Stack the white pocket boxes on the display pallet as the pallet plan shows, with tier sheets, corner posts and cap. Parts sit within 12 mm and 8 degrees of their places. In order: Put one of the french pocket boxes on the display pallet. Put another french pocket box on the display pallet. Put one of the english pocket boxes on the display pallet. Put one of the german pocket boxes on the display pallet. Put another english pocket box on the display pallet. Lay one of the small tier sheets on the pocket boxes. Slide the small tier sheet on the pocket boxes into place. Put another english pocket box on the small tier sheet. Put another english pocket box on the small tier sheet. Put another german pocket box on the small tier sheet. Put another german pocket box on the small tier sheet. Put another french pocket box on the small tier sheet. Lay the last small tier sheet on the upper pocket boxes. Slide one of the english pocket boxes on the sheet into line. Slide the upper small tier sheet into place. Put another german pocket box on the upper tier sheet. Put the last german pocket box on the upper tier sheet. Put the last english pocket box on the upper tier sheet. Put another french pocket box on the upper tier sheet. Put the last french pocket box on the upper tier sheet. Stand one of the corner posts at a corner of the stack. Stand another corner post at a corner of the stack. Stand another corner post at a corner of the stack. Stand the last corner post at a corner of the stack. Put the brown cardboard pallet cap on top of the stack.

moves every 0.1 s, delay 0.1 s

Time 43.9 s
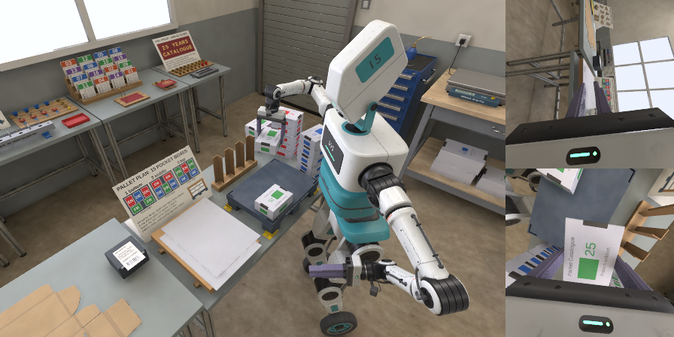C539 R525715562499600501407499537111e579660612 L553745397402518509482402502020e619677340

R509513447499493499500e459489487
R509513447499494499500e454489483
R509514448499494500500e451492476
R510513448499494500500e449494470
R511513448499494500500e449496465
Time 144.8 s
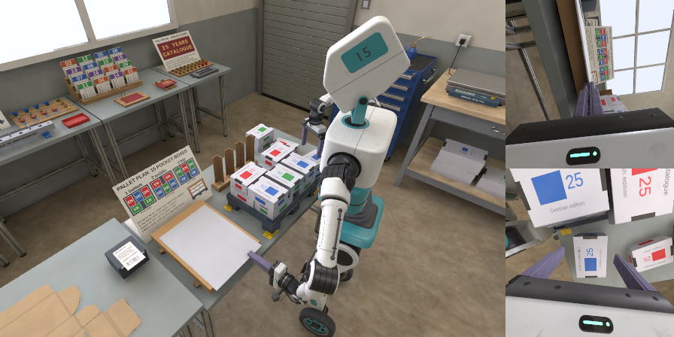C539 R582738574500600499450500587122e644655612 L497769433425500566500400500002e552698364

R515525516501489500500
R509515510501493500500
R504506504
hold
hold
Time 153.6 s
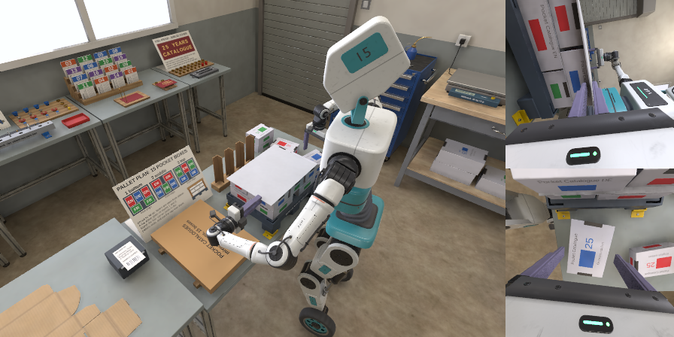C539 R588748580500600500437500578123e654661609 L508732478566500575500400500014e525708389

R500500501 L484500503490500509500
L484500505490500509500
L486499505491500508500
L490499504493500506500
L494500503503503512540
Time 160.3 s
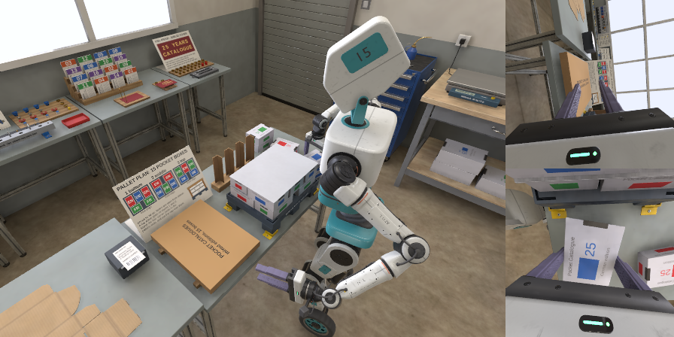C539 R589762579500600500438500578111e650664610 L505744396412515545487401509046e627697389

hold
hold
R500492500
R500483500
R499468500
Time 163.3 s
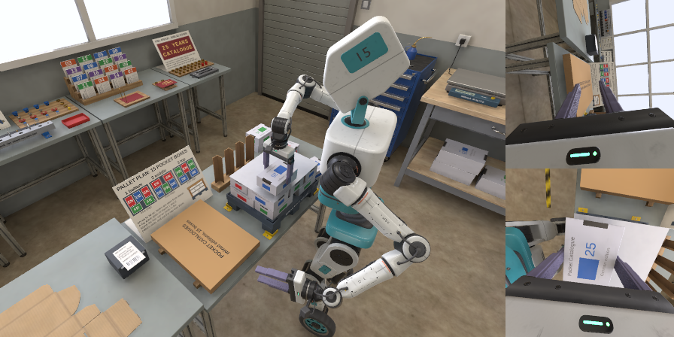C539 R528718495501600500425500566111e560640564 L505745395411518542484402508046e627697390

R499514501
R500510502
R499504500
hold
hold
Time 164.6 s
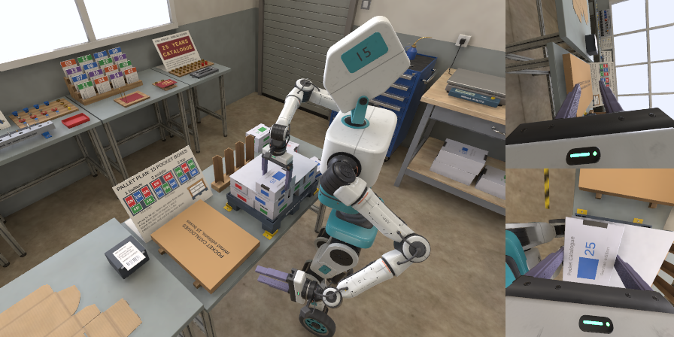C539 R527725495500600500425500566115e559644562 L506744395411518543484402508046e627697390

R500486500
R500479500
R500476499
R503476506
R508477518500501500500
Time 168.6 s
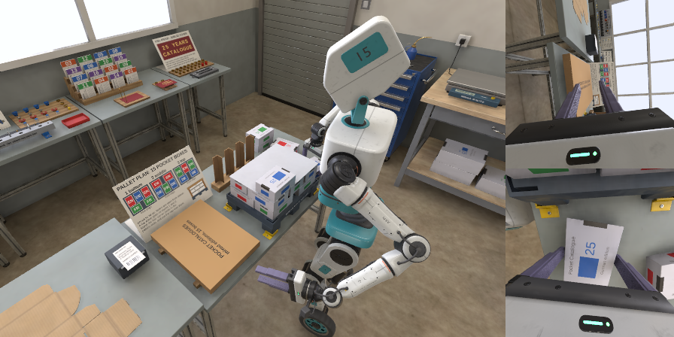C539 R589776580500600500439500580123e644668612 L506744395411518542484402508046e627696390

R500500500
R500500500500500500460
R500500500500500500460
R500500500500500500460
hold
R500500500500500500460
R500500500500500500490
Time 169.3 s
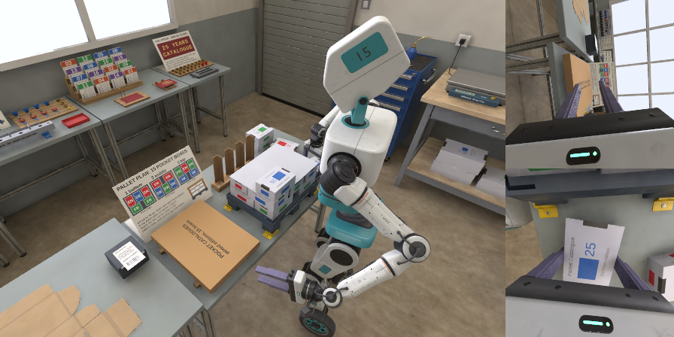C539 R589776580500600500439500580111e644668612 L506744395411518543484402508046e627697390

R500500500500500500490
R500500500500500500490
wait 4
R500493500
R500484500
R499469500
R499455500
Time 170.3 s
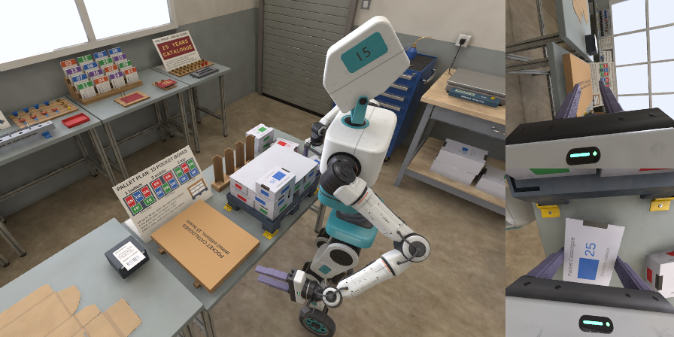C539 R589774581500600500440500580111e646667611 L505744395411518542484402508046e627697390

R499449500
R499449500
R499449500
R500448499
R500448499
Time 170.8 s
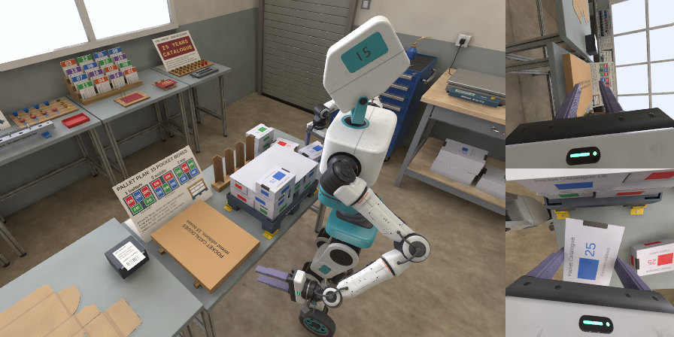C539 R589745581500600500439500580111e656662608 L506744395411518542484402508046e627697390

R498449499
R490453493500499500500
R482459484501497500500
R474471475501496500500e455481512
R469483468500496500500e446477510
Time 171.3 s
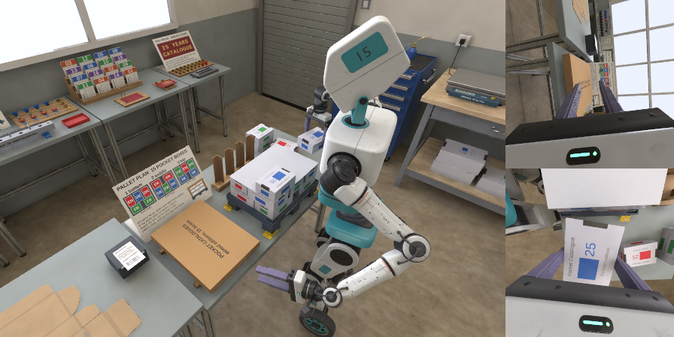C539 R584721576500600500437500578111e653658610 L506744395411518542484402508046e627697390

R469490463500495500500e440478505
R471493459500494500500e440482501
R473494456499495501500e441483494
R476494455499495501500e443485489
R480494454499494501500e444486483
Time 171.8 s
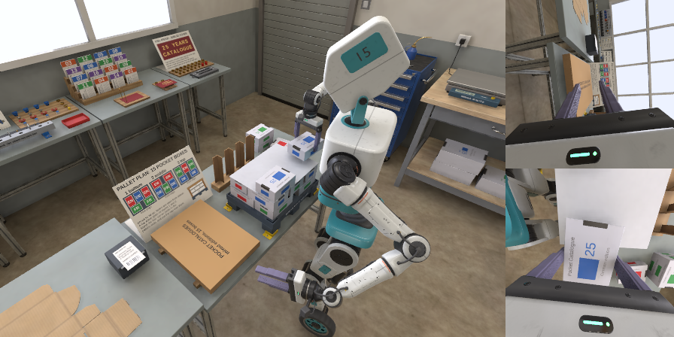C539 R568717554500600501430500572111e620647611 L505744395411518542484402508046e627697390

R484495453499495500500e447488480
R488502460499496500500e456494481
R492510470499497501500e468500484
R496515485e483505492
R499515496e494509498
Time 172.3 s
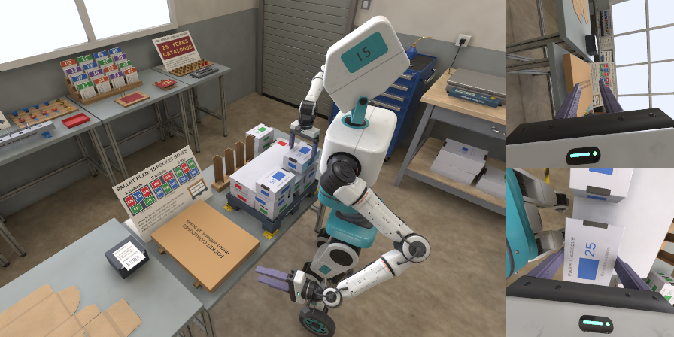C539 R561719534500600500425500566111e593642602 L505745395411518542484402508046e627696390

R500512500e499506501
R500508500500500500500
R500504500
hold
hold
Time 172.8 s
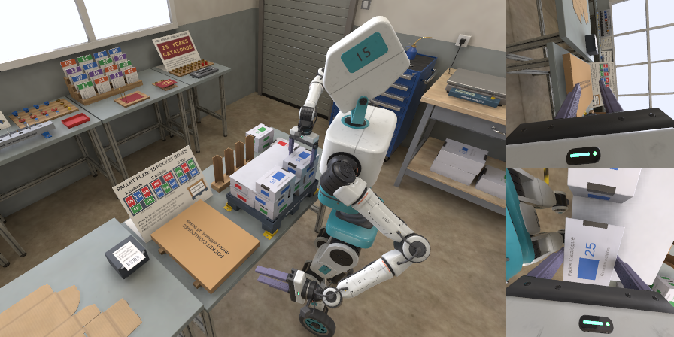C539 R561725533500600500425500566111e591646601 L505744395411518542484402508046e627697390

R500500501500500500510
R500500501500500500504
hold
hold
hold
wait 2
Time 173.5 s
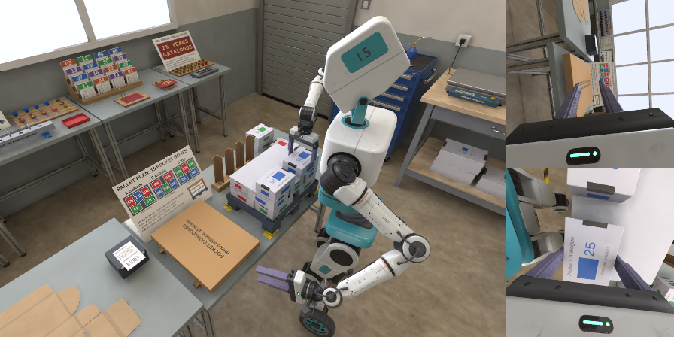C539 R561725534500600500425500566115e591646601 L506744395411518543484402508046e627697390

hold
R500495500
R500487500
R500479500
R500475499
R500475505500502500500
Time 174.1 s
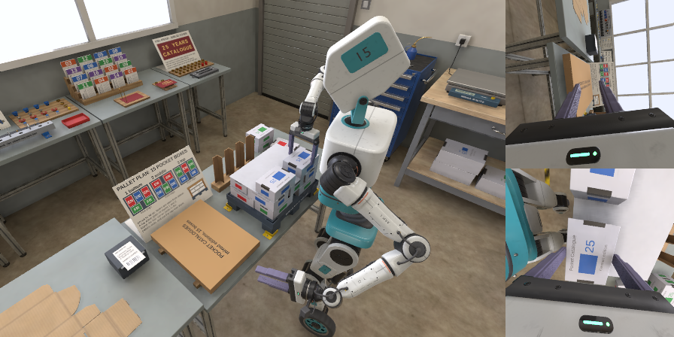C539 R561718534500600500425500566115e592643601 L506744395411518543484402508046e627697390

R499476514500505500500
R498483526500510499500
R497495537500515499500
R497503544500517500503
R497504546501518500500e535507513
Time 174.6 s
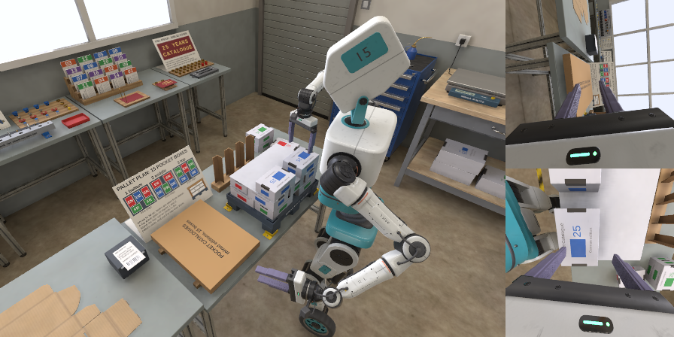C539 R560710544500600499435500576115e603641606 L506744395411517543484402508046e627697390

R497504545501518500500
R497504545501518500500
R497507545501518500500
R497510543501518500500
R497515542501518500500
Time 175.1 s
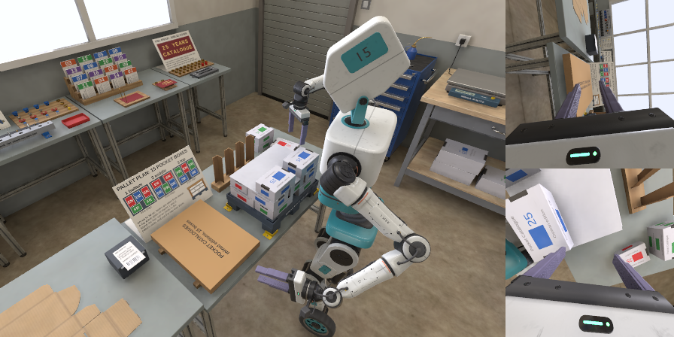C539 R558713569500600500465500594118e621647611 L506744395411517543484402508046e627697390

R497522544500517500500
R497527544500516500503
R497531541501516500500
R497534539501515500500e506508501
R497535539501515501500
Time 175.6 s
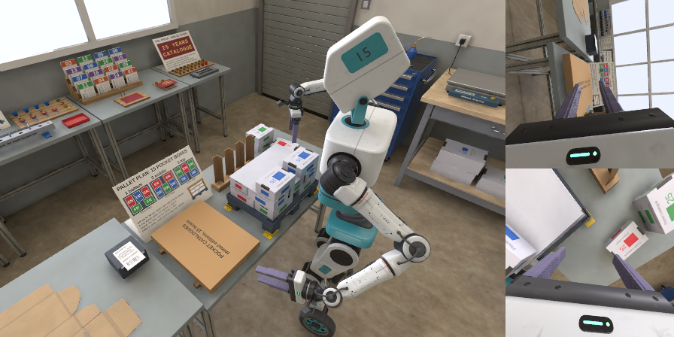C539 R557727595501600499500501600119e629654613 L506744395411518543484402508046e627697390

R496534539501516501500
R497535539501516500500
R496535539501515501500
R496535539501515501500
R497534538501515501503
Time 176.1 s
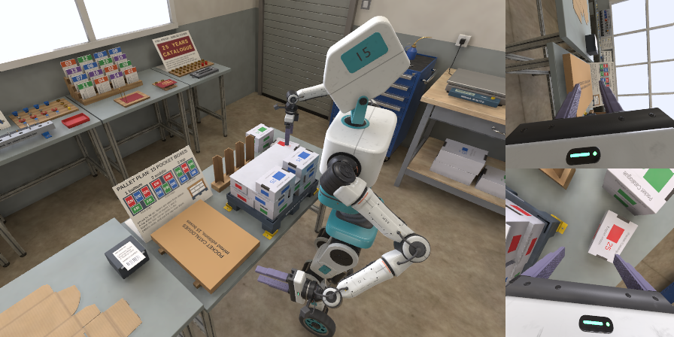C539 R555747617500600499529500596121e628659613 L505744395411518543484402508046e627697390

R496533537501515501500
R496528532501513501500
R497521524500509500500
R498513514500506500500
R498505506
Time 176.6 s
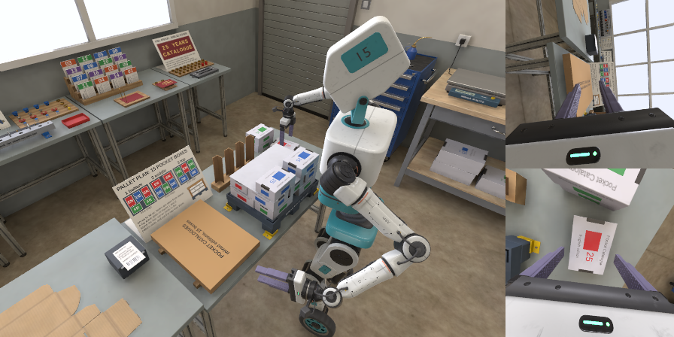C539 R554762634501600499551500586124e621666613 L506744395411518543484402508046e627697390

R499501501501500501500
hold
hold
R498508498500501500500
R496517497
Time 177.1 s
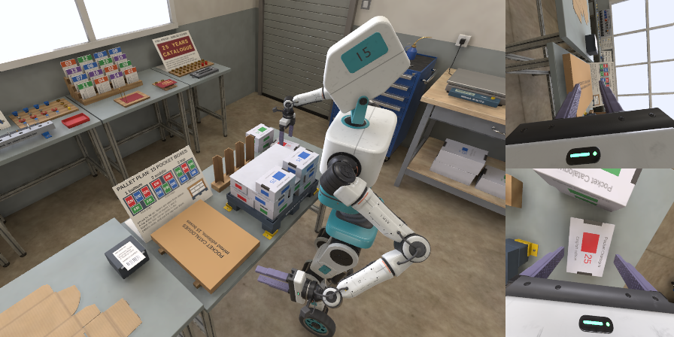C539 R554763635500600500552500586124e620667612 L506744395411518543484402508046e627697390

R497523498500501500500
R499524499
R500521500e492506498
R500517500
R499509500
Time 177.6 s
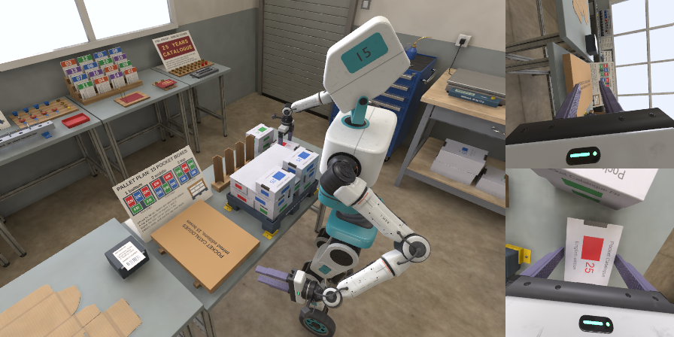C539 R553775634500600500553500585124e616671611 L506744395411518543484402508046e627697390

hold
hold
R500500500500500500460
R500500500500500500460
R500500500500500500460
R500500500500500500460
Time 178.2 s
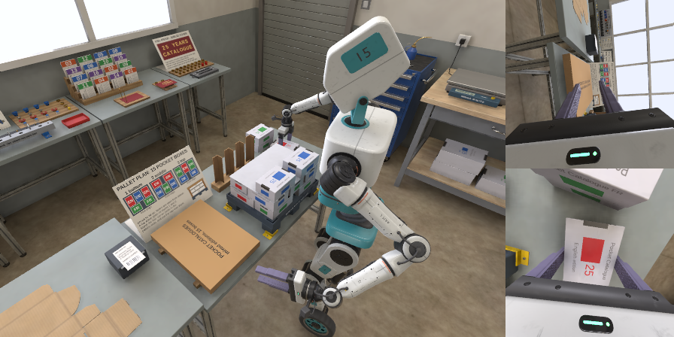C539 R553776634500600500553500585112e615672611 L506744395411518542484402508046e627697390

R500500500500500500490
R500500500500500500490
R500500500500500500490
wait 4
R500493500
R500483500
R499468500
R498454498
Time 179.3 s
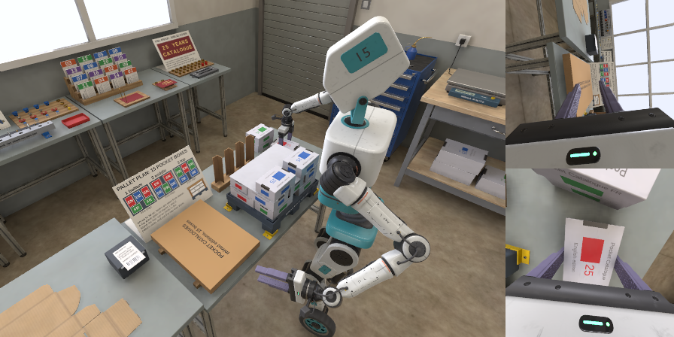C539 R553774634501600500553500585111e616671611 L505744395411518542484402508046e627697390

R496448493
R494449486
R492454477500501500500
R490457471500502500500
R489459468500502500500
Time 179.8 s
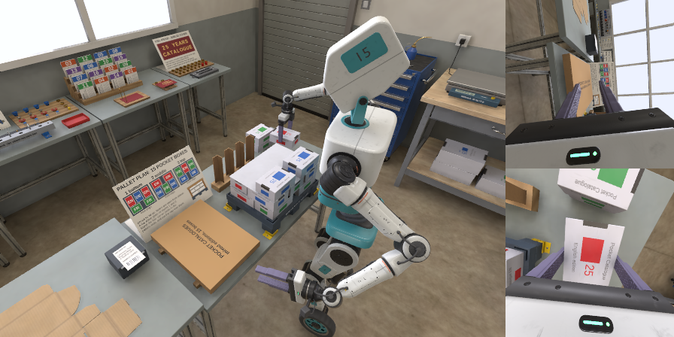C539 R551749628500600500554500584111e622661613 L505744395411518542484402508046e627697390

R488460467
R487460466499501500500e492483498
R487461466499502500500e488481497
R487463464
R486467461500501500500
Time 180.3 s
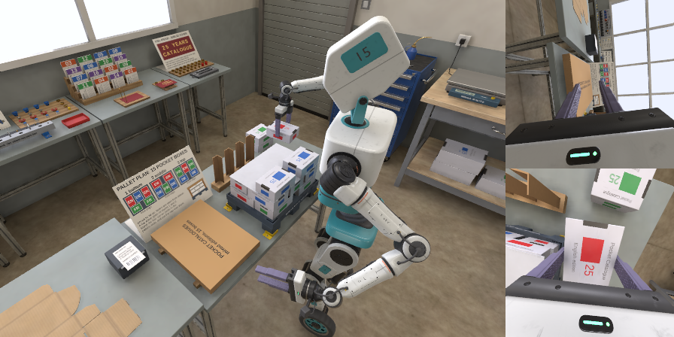C539 R545730612500600500556500583111e619653612 L505744395411518542484402508046e627697390

R485472458500502500500
R484477457500502500500
R484481455500502500500
R484483453500502500500
R483484453499502501500e472488487
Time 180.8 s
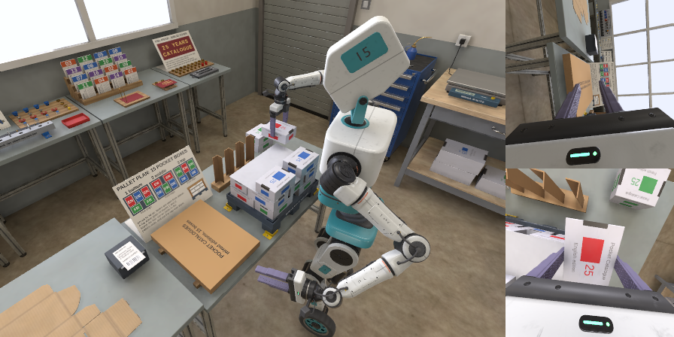C539 R537716590500600501559499581111e608646609 L505744395411518542484402508046e627697390

R483485453499502501500e472487485
R484485453500502500500e470489483
R484485453500502500500e469488480
R483485453499502500500e470488478
R483486454500502501500e470489475
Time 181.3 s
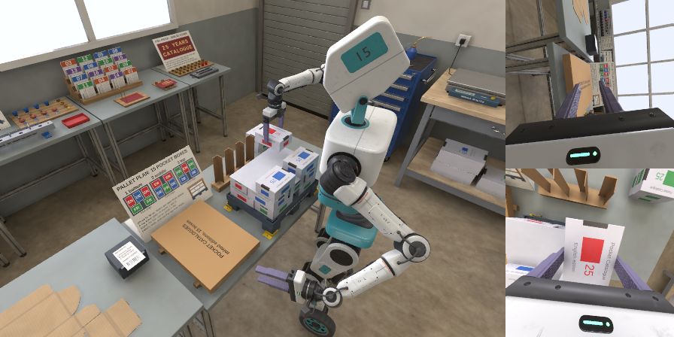C539 R528708564500600501563499578111e591640600 L505744395411518542484402508046e627696390

R484489455500502501500e472491474
R486496458500502500500e474496475
R490510471e481503483
R494525484e488509492
R498532494e493515499
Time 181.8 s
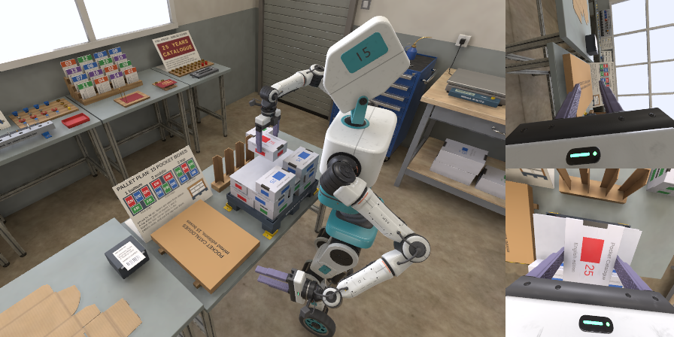C539 R519706539501600501566499575111e576637587 L505745395411518542484402508046e627697390

R500532499e496516502
R500526500e498512502
R500518500e499509502
R501512500e499506501
R501508500e500503501
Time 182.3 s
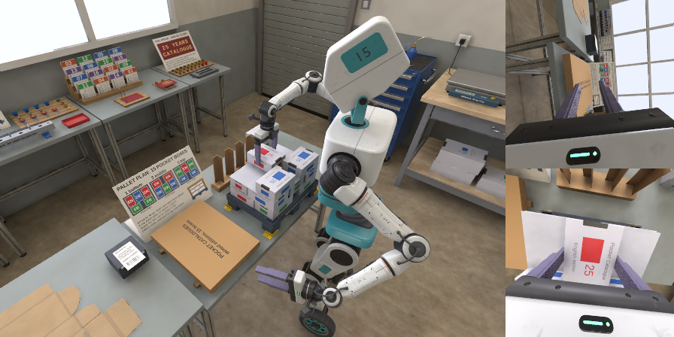C539 R518721537500600500566500575111e573645587 L505744395411518542484402508046e627697390

R500503500e500501500
Re500500500
hold
hold
R501501500500500500510
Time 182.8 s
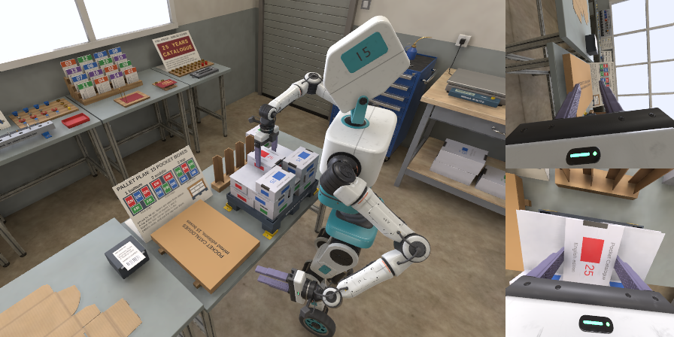C539 R518725537500600500566500575111e573646587 L505744395411518542484402508046e627696390

R501501500500500500504
hold
hold
R500499500
R500491500
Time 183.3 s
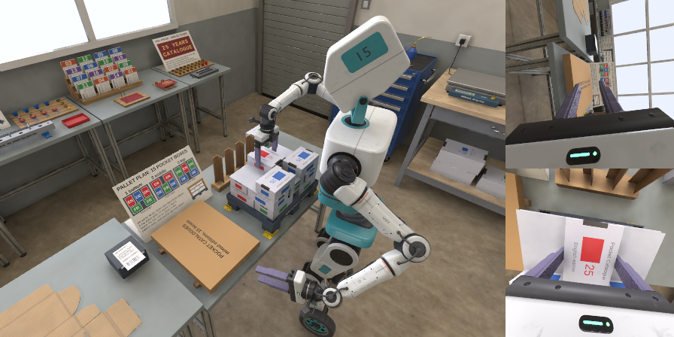C539 R518725537500600500566500575115e573646587 L506744395411518543484402508046e627697390

R500482500
R500476500
R500476500
R500480500
R500487500
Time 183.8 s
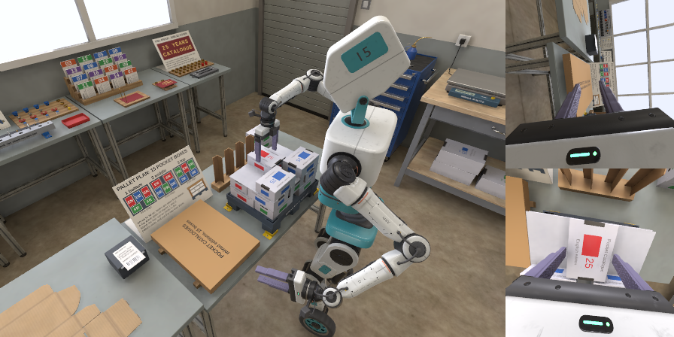C539 R518716537500600500566500575115e574642587 L506744395411518543484402508046e627697390

R500493500
hold
hold
hold
B500500503
B500500513
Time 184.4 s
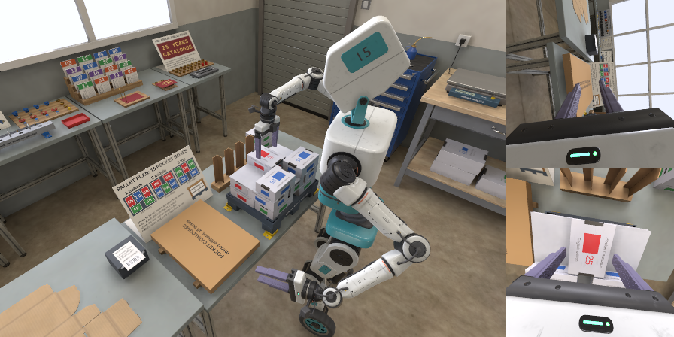C539 R518712537500600500566500575115e575640586 L506744395411518542484402508046e627697390

B500500526
L501500499 B500500540
R499500499 B500500551
B500500560
L500500499 B500500567
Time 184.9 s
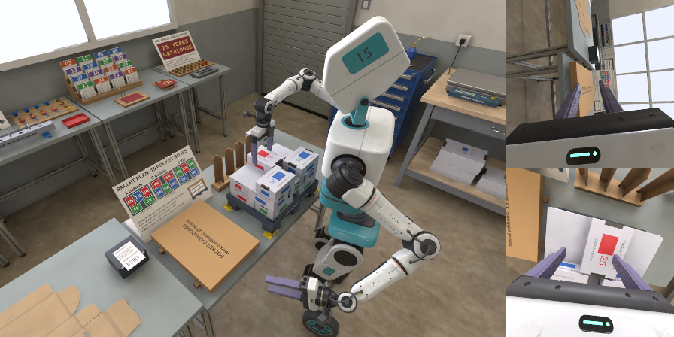C539 R512712526500600500556500583115e562640581 L516744383407518532483402506046e637696392

B500500572
B500500573
B500500572
B500500568
B500500561
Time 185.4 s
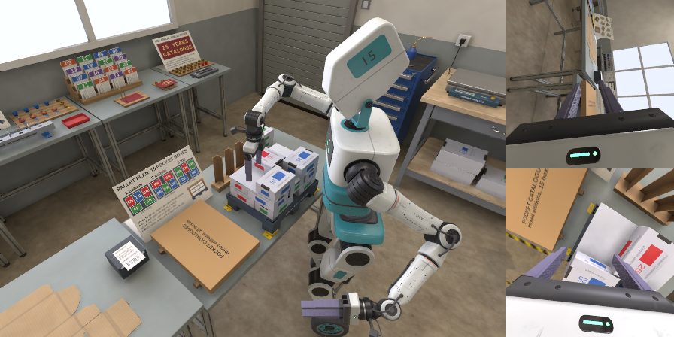C539 R502712497500600500532500595115e536640564 L545744361402518506482402501046e659696402

B500500552
B500500542
B500500529
R500500501 L499500501 B500500515
L498500501
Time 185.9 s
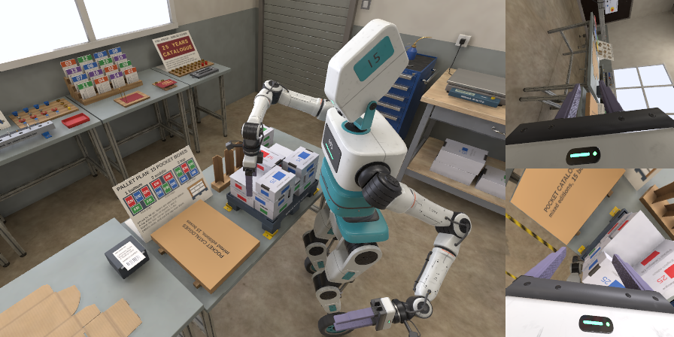C539 R500712477500600501514499599115e521640549 L567744350402518488483402498046e672696412

hold
hold
R500500500
hold
hold
R501500511500498500500
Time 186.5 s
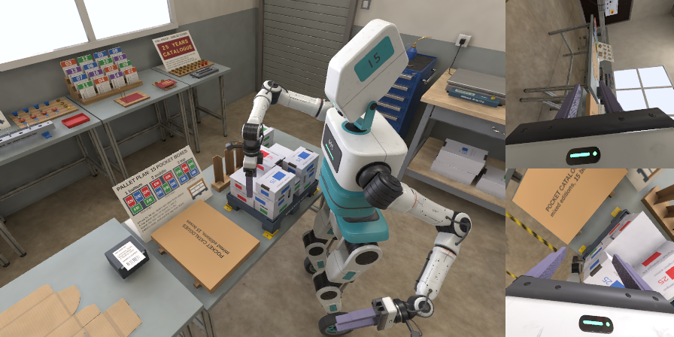C539 R500712476500600500514500599115e521640549 L568744350402518487483402498046e672697413

R502500524500496500500
R502500538499494500500
R503501547500493500500
R503501551500492500500
R503500552500491500503
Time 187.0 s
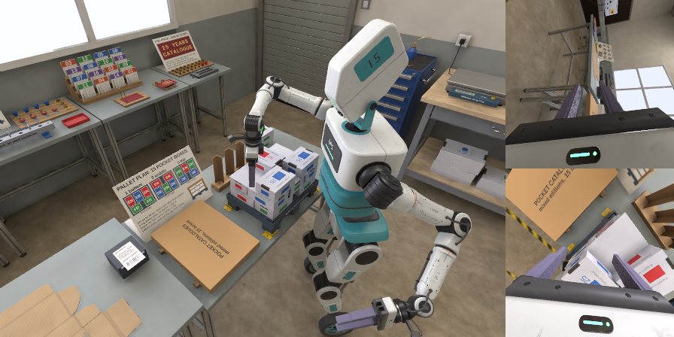C539 R502712494500600500504501600115e524641564 L568744350402518487483402498046e672697413

R503500553501491499500
R504500553501492499500
R504501553501492500500e529506538
R504501552501491500500e532507537
R503500552501491499500e532507532
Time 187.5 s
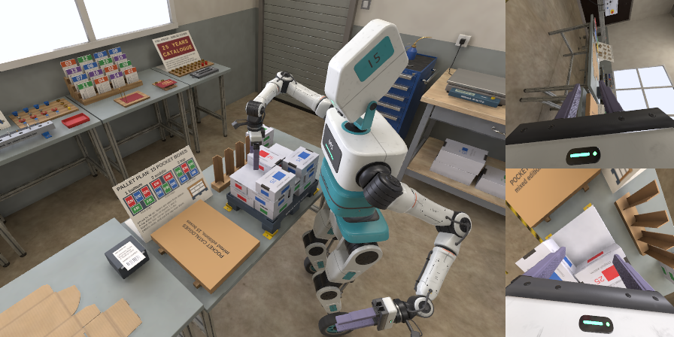C539 R504713524499600499487501599118e539645588 L568744350402517487483402498046e672697413

R503500553501492499500
R503501552500492500500
R504501552500492500500
R504501553501492500500
R503501553501491500500
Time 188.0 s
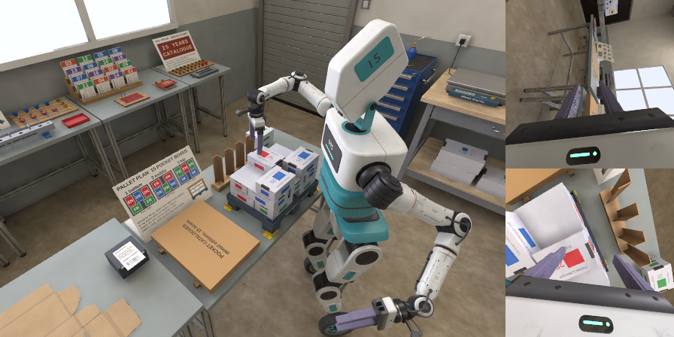C539 R506713553500600499471501596118e558651604 L568744350402517487483402498046e672697413

R503501552501491500500
R503502553501492500503
R503506552501492500500
R504511551501491500500
R503515550501492500500
